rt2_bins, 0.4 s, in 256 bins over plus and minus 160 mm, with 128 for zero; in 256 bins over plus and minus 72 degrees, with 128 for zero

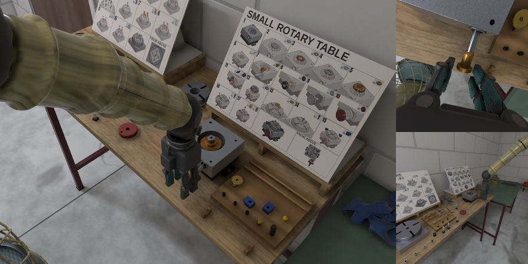R 563 -566 923, -3 0 -100, -8 -100 0, 42. Base. Camera 181 -946 1650, 53 45 -71, 65 -76 0

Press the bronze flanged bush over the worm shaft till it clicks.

0 122 128 128 127 126 128 160 128 128 128
